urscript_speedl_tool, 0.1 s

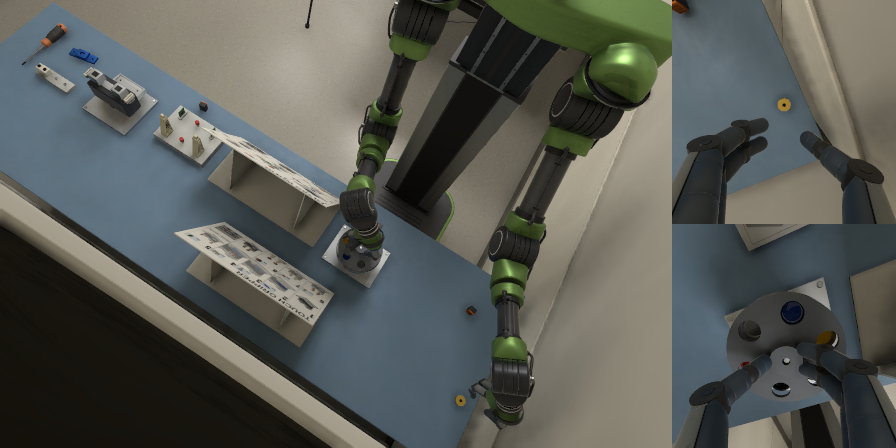R 214 1221 371, 0 100 1, -68 0 73, 27, tips 0 -22 145, 12 22 146, -12 23 146. L 516 1163 -60, 0 100 0, 44 0 -90, 34, tips 0 26 145, 12 -25 146, -12 -25 147. Base. Camera 1328, 10 93 34, 99 -11 0

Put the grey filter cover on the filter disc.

speedl(in_tool([0.005, 0.004, 0.010, 0.00, 0.00, 0.00]), a=5) # right
rq_move(230) # right
set_thumb([0.000, 0.000, 0.000]) # right
set_index([0.000, 0.000, 0.000]) # right
set_middle([0.000, 0.000, 0.000]) # right
speedl(in_tool([0.000, 0.000, 0.000, 0.00, 0.00, 0.00]), a=5) # left
rq_move(186) # left
set_thumb([0.000, 0.000, 0.000]) # left
set_index([0.000, 0.000, 0.000]) # left
set_middle([0.000, 0.000, 0.000]) # left
set_base([0.000, 0.000, 0.00])
